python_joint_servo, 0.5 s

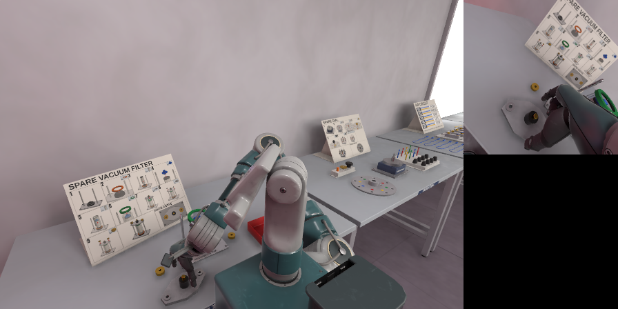R joints 123 9 -101 132 75 -76 113, 335 117 62, -1 0 -100, 97 26 -1, 59, tips 15 -4 124, 15 97 126, 7 43 74, -10 40 66, -21 39 59. Torso joints 564. Base. Camera -204 253 657, 80 -47 -37, -51 -86 -2
arm.servo_j([2.141, 0.154, -1.759, 2.307, 1.307, -1.329, 1.972])
arm.gripper.move(0.059)
arm.move_thumb(0.015, -0.004, 0.124)
arm.move_index(0.015, 0.097, 0.126)
arm.move_middle(0.007, 0.043, 0.074)
arm.move_ring(-0.010, 0.040, 0.066)
arm.move_little(-0.021, 0.039, 0.059)
torso.move(0.564)
base.move(0.000, 0.000, 0.000)

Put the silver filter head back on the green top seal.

arm.servo_j([2.087, 0.126, -1.821, 2.320, 1.212, -1.326, 2.029])
arm.gripper.move(0.046)
arm.move_thumb(0.015, 0.003, 0.124)
arm.move_index(0.015, 0.087, 0.125)
arm.move_middle(0.007, 0.043, 0.075)
arm.move_little(-0.021, 0.038, 0.059)
